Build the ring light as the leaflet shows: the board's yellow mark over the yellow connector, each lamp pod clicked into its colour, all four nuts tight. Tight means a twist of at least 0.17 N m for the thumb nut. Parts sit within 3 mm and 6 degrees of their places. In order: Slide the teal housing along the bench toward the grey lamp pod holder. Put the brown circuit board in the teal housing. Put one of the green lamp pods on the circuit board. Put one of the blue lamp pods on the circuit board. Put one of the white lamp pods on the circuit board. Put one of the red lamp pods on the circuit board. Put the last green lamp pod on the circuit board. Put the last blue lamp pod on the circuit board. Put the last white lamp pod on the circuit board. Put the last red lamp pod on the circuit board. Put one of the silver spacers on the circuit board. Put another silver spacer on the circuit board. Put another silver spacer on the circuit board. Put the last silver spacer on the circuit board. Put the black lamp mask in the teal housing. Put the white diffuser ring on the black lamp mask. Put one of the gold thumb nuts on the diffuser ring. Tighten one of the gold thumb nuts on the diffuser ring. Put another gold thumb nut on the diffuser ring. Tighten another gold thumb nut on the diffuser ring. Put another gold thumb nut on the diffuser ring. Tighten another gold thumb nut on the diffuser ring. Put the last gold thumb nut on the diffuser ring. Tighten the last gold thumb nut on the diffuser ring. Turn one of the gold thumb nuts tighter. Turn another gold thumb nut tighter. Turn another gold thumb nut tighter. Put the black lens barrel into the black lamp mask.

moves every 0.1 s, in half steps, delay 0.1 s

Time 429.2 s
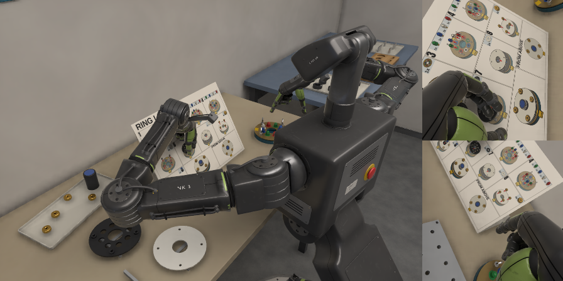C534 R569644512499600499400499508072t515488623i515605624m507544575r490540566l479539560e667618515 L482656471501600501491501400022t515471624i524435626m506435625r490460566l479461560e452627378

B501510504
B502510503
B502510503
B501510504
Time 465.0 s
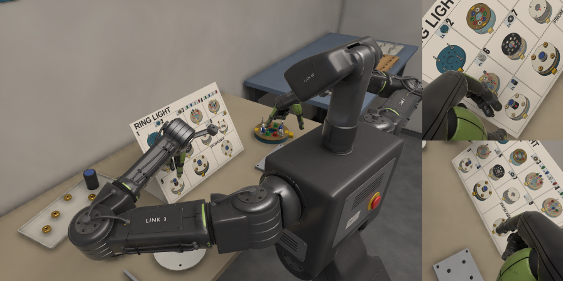C534 R561644485499600499400499509072t515488623i515605624m507544575r490540566l479539560e659616487 L473657443500600501542501409027t515474625i524432626m507432626r490460566l479461560e442627357

L458510472502490501500
L443514465503486503500
L435516459503482503500
L431518458503480503500
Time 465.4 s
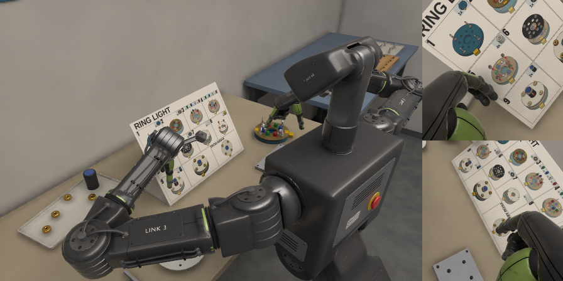C534 R561644485499600499400499509072t515488623i515605624m507544575r490540566l479539560e659616486 L462660437499600503550503413062t515491625i524414626m507415626r490460566l479461560e443628348

L429516456505480504500
L428516455505480504500
L428516455503482503500
L428514455503482503500
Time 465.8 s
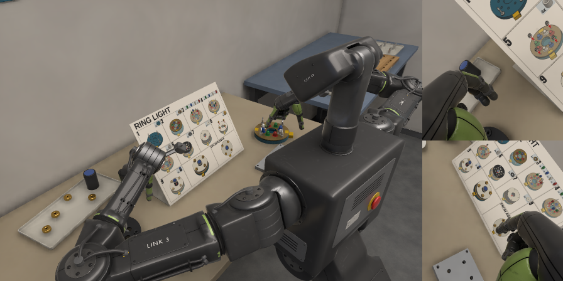C534 R561644485499600499400499509072t515488623i515605624m507544575r490540566l479539560e659616486 L444664427496600505564507423063t515492624i524414626m507414626r490460566l479461560e447626330

L429512456503480503500
L431516461503480503500
L437518466505482504500
L449522473503486503500
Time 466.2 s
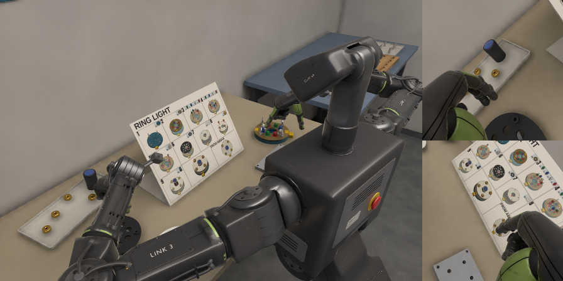C534 R561644485499600499400499509072t515488623i515605624m507544575r490540566l479539560e659616486 L430667420493600507573509432063t515492624i524414626m507414626r490460566l479461560e450624323

L462526483502490501500
L472530492
L480536496
L484538500
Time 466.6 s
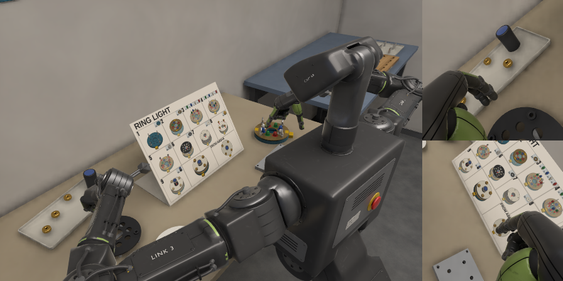C534 R561644485499600499400499509072t515488623i515605624m507544575r490540566l479539560e659616486 L422674416492599507577511437063t515492624i524414626m507414626r490460566l479461560e452624320

L487536503
L490526502
L493516502
L497506500
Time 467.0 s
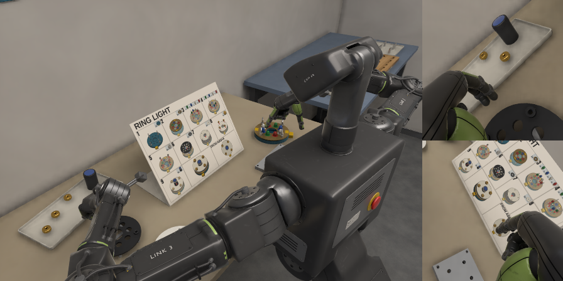C534 R561644485499600499400499509072t515488623i515605624m507544575r490540566l479539560e659616487 L419681417492599507577511437063t515492624i524414626m507414626r490460566l479461560e451626321

hold
hold
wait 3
L502498501
hold
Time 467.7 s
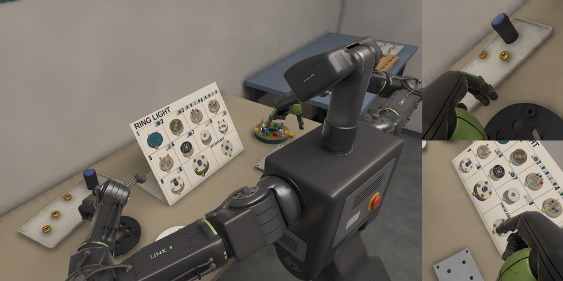C534 R561644485499600499400499509072t515488623i515605624m507544575r490540566l479539560e659616487 L418682417492599507577511437063t515492624i524414626m507414626r490460566l479461560e451627321

L502498501
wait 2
L500506500t500498500i500501500m500502500
L500514500t501496500i500500499
L500518500t501490499i500503499m499504499r500499498l500499499
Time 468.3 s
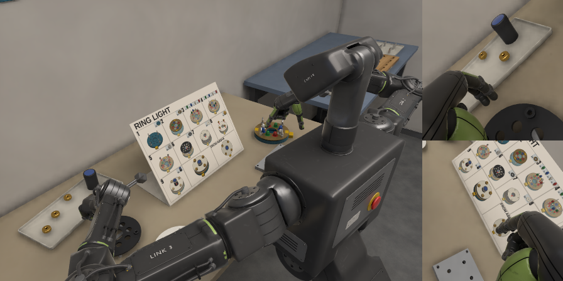C534 R561644485499600499400499509072t515488623i515605624m507544575r490540566l479539560e659616487 L418682417492599507577511437062t515492624i524414626m507415626r490460566l479461560e451627322

L502520501t500497500i500501500m500502500r499500500l500499500
L501518498t500502500i500501500m499500500r500500501
L501514498m500499500l500500501
L500512500m500499500e497496503
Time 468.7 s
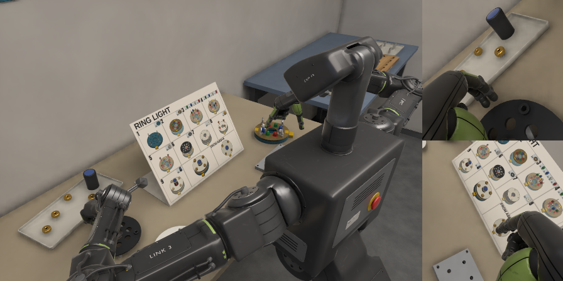C534 R561644485499600499400499509072t515488623i515605624m507544575r490540566l479539560e659616487 L418687417492599507577511437055t515487624i524416625m506418625r490460566l479460559e451628322

L500510500
Lt500501500
hold
hold
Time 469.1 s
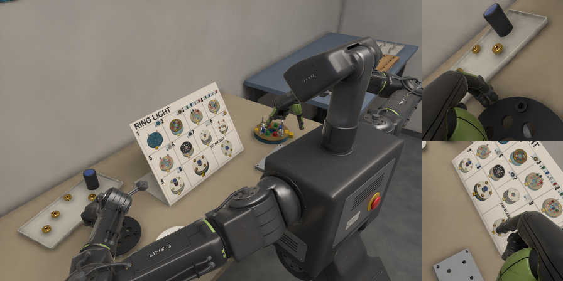C534 R561644485499600499400499509072t515488623i515605624m507544575r490540566l479539560e659616487 L418689417492599507577511437058t515489624i524416625m506417625r490460566l479461560e451628323

Lt500495500i500506500m500505500
hold
Lt500495500m500505500
Lt500499500i500500501m500501500
Lt500495499i500502500m500502499r500500499l500500499
Lt500491499i500504500m500503499r500500497l500500497
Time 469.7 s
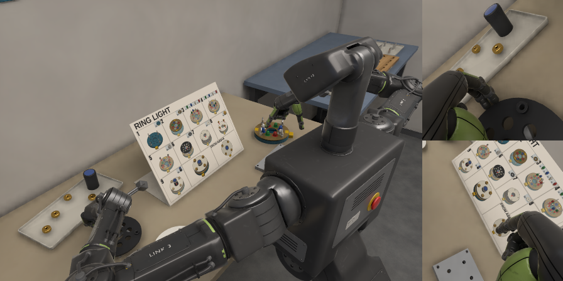C534 R561644485499600499400499509072t515488623i515605624m507544575r490540566l479539560e659616487 L418689417492599507577511437051t515487624i524420626m506421625r490460566l479461560e451628323

Ll501500497
Lt501491499i499505499m500505499r500500497
Lr500500497l501499498
Lr500500497l500500498
Lr500500497l500500498
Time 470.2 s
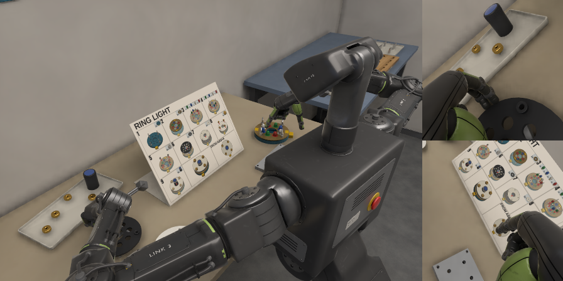C534 R561644485499600499400499509072t515488623i515605624m507544575r490540566l479539560e659616487 L418689417492599507577511437049t515485624i523422625m506421625r490460561l479460555e451628323

Lr500500497l500500498
hold
Lr500499497l500499498
hold
L500496500
L500492500r499499499l500499499
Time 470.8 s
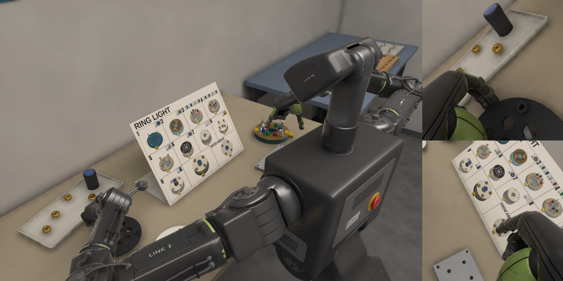C534 R561644485499600499400499509072t515488623i515605624m507544575r490540566l479539560e659616487 L418689417492599507577511437049t515485624i523422625m506421625r491459557l479459552e451628323

L500486500
L503482500
L503482500m500504500r500498499l500500499
L501482498
